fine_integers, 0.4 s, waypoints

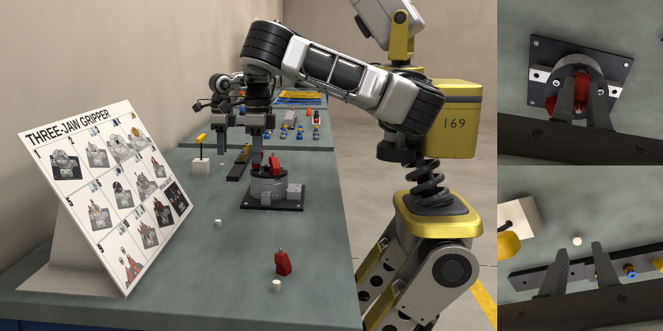R 520 -287 921, 0 0 -100, -1 -100 0, 30. L 374 -13 967, 0 0 -100, 0 -100 0, 15. Base. Camera 242 1135 1257, 13 -96 -26, -99 -13 0
51951,-28668,92128,31380,-190,24,3003,37431,-1290,96711,-31415,70,33,1503,0,0,0

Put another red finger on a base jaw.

51954,-28666,92126,31379,-191,21,3003,37431,-1310,96479,-31413,75,30,0,2,1,0
